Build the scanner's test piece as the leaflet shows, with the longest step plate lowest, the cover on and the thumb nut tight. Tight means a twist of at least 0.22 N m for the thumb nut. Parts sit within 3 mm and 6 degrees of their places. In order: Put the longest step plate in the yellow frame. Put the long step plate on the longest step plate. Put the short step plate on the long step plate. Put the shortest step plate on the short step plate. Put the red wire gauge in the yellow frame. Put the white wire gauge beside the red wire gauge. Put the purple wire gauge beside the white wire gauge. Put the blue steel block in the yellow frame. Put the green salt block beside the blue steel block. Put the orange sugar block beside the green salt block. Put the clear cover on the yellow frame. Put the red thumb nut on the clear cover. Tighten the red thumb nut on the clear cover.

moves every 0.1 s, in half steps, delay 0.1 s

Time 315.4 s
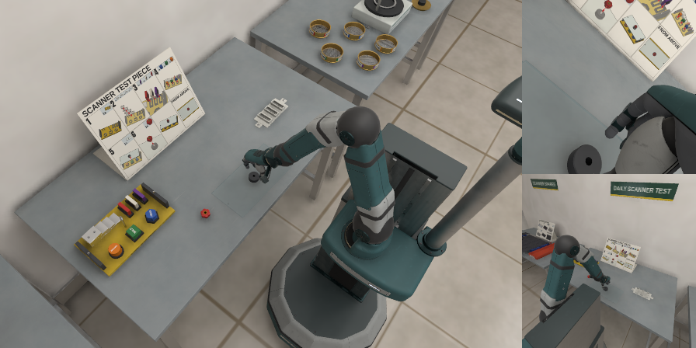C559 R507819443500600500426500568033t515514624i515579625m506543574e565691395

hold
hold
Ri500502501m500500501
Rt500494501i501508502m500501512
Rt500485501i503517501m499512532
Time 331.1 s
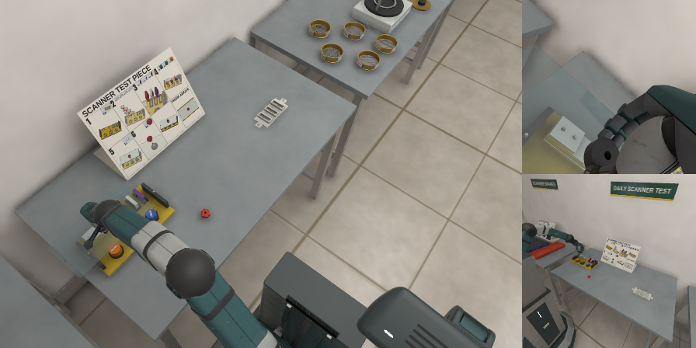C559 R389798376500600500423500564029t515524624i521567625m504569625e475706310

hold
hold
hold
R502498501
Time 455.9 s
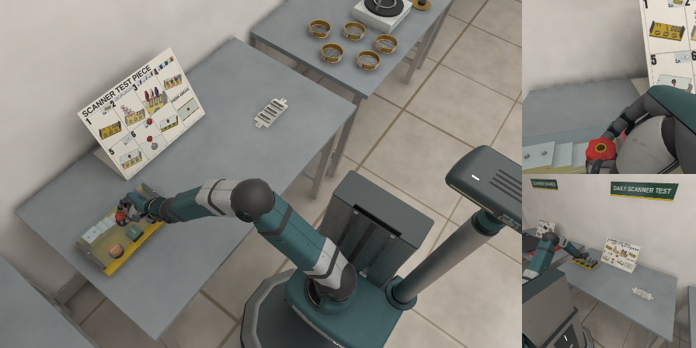C559 R401808390437572473459499591011t516531623i516568626m507545563e505710354

hold
Rt510519493i503474491
R502500501497502500500t503506499i502492499
R502500504t500499500i502501500
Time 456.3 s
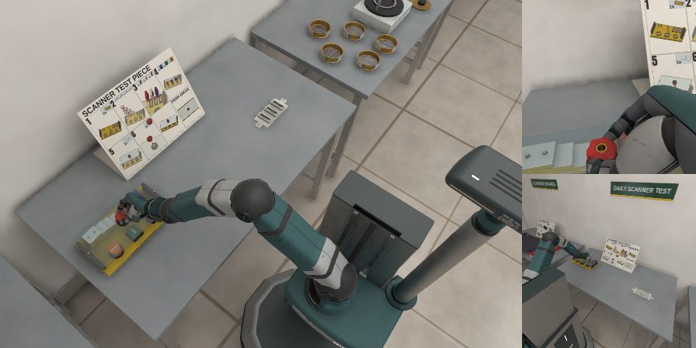C559 R401808390437572473459498591011t516531623i514568626m507545563e504710354

R502500504497502500500t500497500i502503500
Rt500494500i501505500m500500501
Rt500479500i500517499m500499505
Rt499468500i499527499m500498507
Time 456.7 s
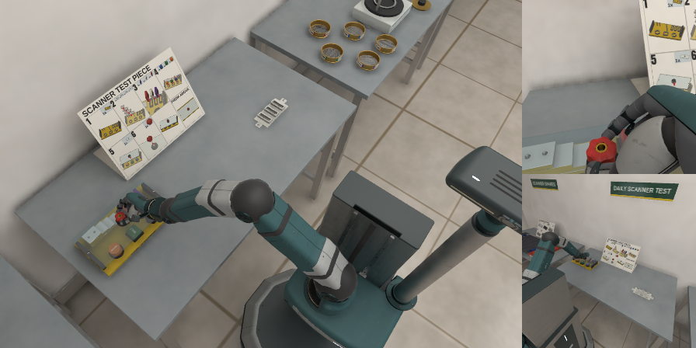C559 R401808390436572473460499591016t516527623i517572626m507545563e504710354

Rt499465499i499528498m500498508
Rt500477499m500500506
Rt500488499i500509498m499500504
hold
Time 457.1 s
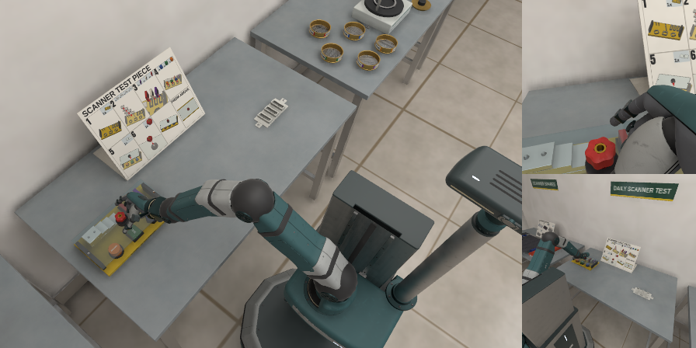C559 R401808390436572473460499592066t515491624i516602625m507543572e505710354

hold
Rm500500501
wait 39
R500498500
hold
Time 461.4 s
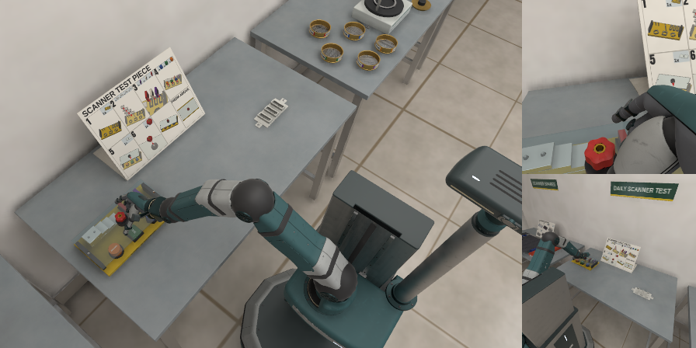C559 R401808390436572473460499592072t515488623i516606624m506543574e505710354

R500496500
R500496500
R500494500
R500492500
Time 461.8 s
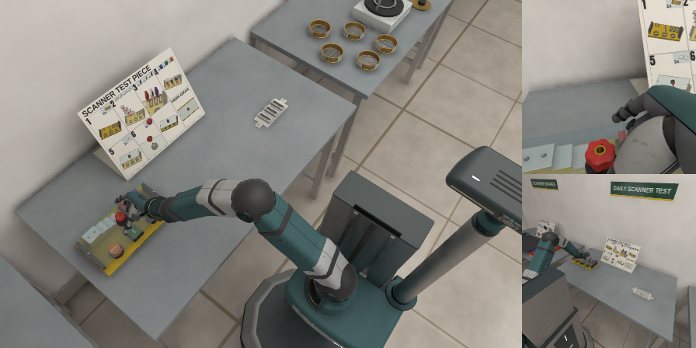C559 R401808390436572473460499592072t515488623i516606624m506543574e505710354

R502490501
R502486501
R499484502
R500482500
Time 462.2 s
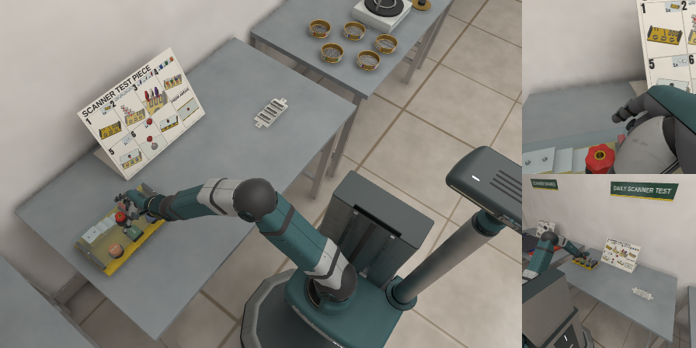C559 R401805390436572473460499592072t515488623i516606624m506543574e506708354

R503480500
R507476498500500500500
R511474499
R516476500500502500500
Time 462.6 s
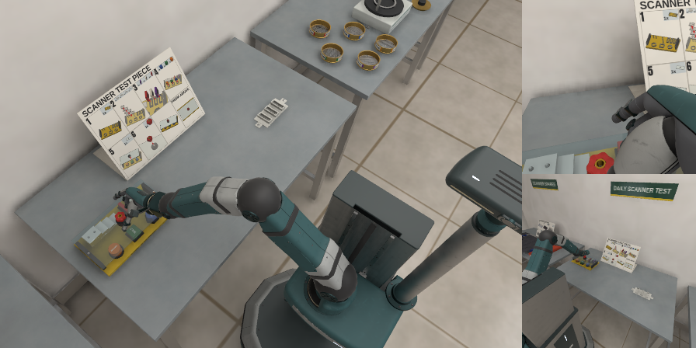C559 R402800390436572473460499592072t515488623i516606624m506543574e508706353

R521478499
R523478498501500498500
R524476496502498494500
R524476496502498491500
